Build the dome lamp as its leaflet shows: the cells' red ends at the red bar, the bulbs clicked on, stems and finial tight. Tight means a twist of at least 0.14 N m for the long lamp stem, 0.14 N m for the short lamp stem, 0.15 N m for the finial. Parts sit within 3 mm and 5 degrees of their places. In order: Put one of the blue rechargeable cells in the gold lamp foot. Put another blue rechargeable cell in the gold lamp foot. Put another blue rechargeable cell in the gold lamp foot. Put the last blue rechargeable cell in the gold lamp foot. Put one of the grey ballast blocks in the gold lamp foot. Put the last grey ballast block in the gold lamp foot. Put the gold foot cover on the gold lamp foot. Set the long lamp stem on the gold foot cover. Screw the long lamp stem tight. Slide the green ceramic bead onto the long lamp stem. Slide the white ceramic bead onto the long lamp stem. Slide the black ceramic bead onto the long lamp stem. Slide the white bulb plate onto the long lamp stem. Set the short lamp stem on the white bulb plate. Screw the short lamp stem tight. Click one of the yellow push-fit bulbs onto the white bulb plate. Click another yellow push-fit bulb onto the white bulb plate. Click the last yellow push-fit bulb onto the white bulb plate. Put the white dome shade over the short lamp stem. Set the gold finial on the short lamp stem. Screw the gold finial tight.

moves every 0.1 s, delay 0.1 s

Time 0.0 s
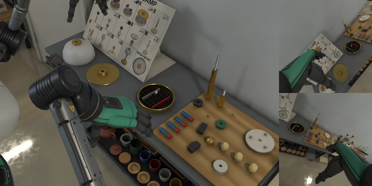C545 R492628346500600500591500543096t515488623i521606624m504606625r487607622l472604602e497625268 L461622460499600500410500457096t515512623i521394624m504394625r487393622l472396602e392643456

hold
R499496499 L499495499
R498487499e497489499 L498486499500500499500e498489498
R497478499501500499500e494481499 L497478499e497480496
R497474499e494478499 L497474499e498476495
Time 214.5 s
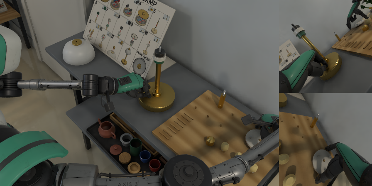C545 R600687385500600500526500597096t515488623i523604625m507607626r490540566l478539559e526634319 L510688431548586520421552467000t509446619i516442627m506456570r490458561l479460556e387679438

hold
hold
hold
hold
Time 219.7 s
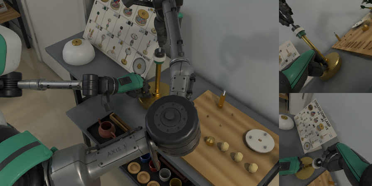C545 R521631438500600500516500599004t515537625i523562626m506551625r490540566l479539559e520607334 L510688431548586520421552467000t509446619i516442627m506456570r490458561l479460556e387679438

Rt500505500i500494500
Rt500497500i500497500m500506500
R503501502t500490500i500505500m500511500
R505500501t500485500i500512500m500516500
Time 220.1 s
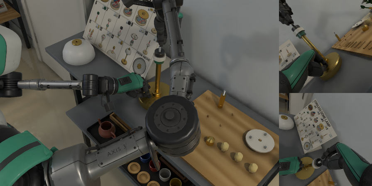C545 R521630438500600500516500599004t515538625i523557626m506556625r490540566l479539559e520607334 L510688431548586520421552467000t509446619i516442627m506456570r490458561l479460556e387679438

R508501498t500482500i500516500m500518500
R511503496t500481500i500518500m500518500
R516507493t500481499i500518500m500518500
R520509491500501500500t500481499i500518500m500518500
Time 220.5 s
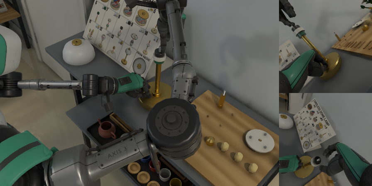C545 R524631436500600500516500599041t515519625i523575626m506575626r490540566l479539559e521607333 L510688431548586520421552467000t509446619i516442627m506456570r490458561l479460556e387679438

R523513488t500481500i500518500m500518500
R525516486500501501500t500481500i500518500m500518500
R527518485t500483498i500513499m500517499e505509484
R528518485i500509498e503507485
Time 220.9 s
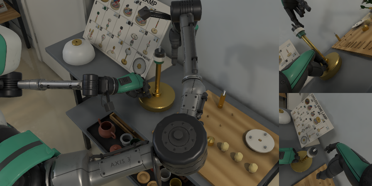C545 R535637429500600500518500598093t515493624i524601626m506601626r490540566l479539559e524612325 L510688431548586520421552467000t509446619i516442627m506456570r490458561l479460556e387679438

R528519486500501500500i500504499e504507485
R527519486m500502500
R527518485499501500500
R527519485
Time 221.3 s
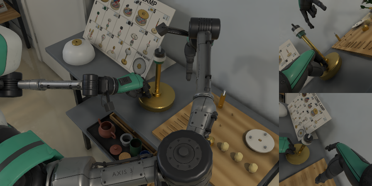C545 R546644421500600500519500598096t515488623i524605625m507607625r490540566l479539559e525616319 L510688431548586520421552467000t509446619i516442627m506456570r490458561l479460556e387679438

R527519485500501500500i500501500
R527519485
R527518485500501501500
R527518486
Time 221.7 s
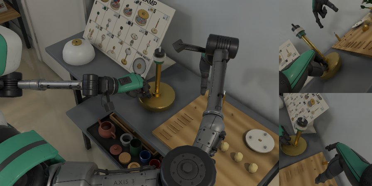C545 R557651414500600500520500598096t515488623i524605625m507607625r490540566l479539559e526620314 L510688431548586520421552467000t509446619i516442627m506456570r490458561l479460556e387679438

R527519486499501500500
R527519485e500503493
R527519485500501500500
R527518485
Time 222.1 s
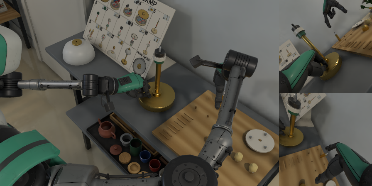C545 R568658407500600500521500598096t515488623i524604625m507607625r490540566l479539559e526622311 L510688432548586520421552467000t509446619i516442627m506456570r490458561l479460556e387678438

R527520485500501500500
R527519486500501500500
R527518486
R527518485499501500500
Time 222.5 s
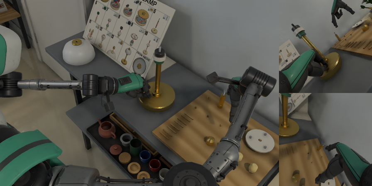C545 R579666400500600501523499597096t515488623i524604625m507607625r490540566l479539559e526626310 L510688431548586520421552467000t509446619i516442627m506456570r490458561l479460556e387679438

R526519485
R526519485500501500500
R527519486
R527519486500501500500
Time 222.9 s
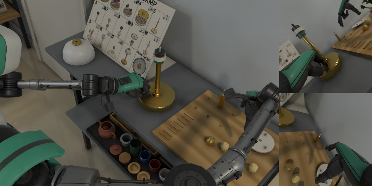C545 R590673392500600500524500597096t515488623i524604625m507607625r490540566l479539559e527629312 L510688431548586520421552467000t509446619i516442627m506456570r490458561l479460556e387679438

R524518487
R521517489499501500500
R517516492
R513512494500501500500
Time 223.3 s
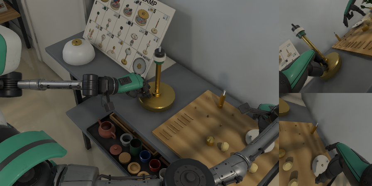C545 R597679387500600500525500597096t515488623i524604625m507607625r490540566l479539559e527631316 L510688431548586520421552467000t509446619i516442627m506456570r490458561l479460556e387679438

R509509496
R506507499
hold
hold
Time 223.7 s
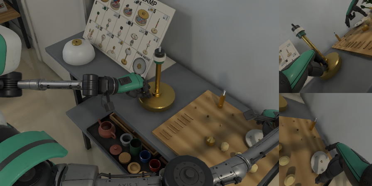C545 R600682385500600501526500597096t515488623i524604625m507607625r490540566l479539559e526633319 L510688431548586520421552467000t509446619i516442627m506456570r490458561l479460556e387679438

hold
hold
hold
hold
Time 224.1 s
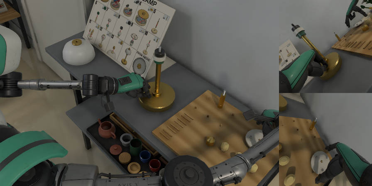C545 R600682385500600500526500597096t515488623i524604625m507607625r490540566l479539559e526633318 L510688431548586520421552467000t509446619i516442627m506456570r490458561l479460556e387679438

hold
hold
hold
hold
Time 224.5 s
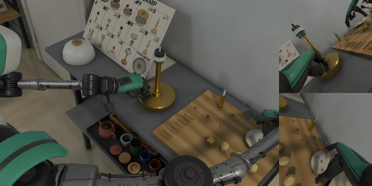C545 R600682385500600500526500597096t515488623i524604625m507607625r490540566l479539559e526633318 L510688431548586520421552467000t509446619i516442627m506456570r490458561l479460556e387679438

hold
hold
hold
hold
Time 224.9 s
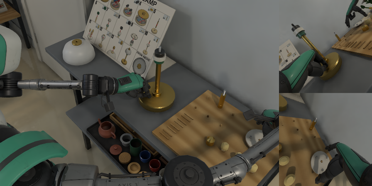C545 R600682385500600500526500597096t515488623i524604625m507607625r490540566l479539559e526633318 L510688431548586520421552467000t509446619i516442627m506456570r490458561l479460556e387679438

hold
hold
hold
hold
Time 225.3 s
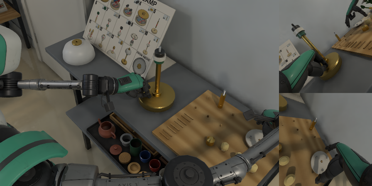C545 R600682385500600500526500597096t515488623i524604625m507607625r490540566l479539559e526633318 L510688431548586520421552467000t509446619i516442627m506456570r490458561l479460556e387679438

hold
hold
hold
hold
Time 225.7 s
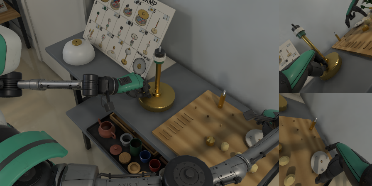C545 R600682385500600500526500597096t515488623i524604625m507607625r490540566l479539559e526633318 L510688431548586520421552467000t509446619i516442627m506456570r490458561l479460556e387679438

hold
hold
hold
hold
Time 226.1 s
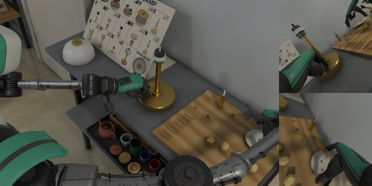C545 R600682385500600500526500597096t515488623i524604625m507607625r490540566l479539559e526633318 L510688431548586520421552467000t509446619i516442627m506456570r490458561l479460556e387679438

hold
hold
hold
R502505502
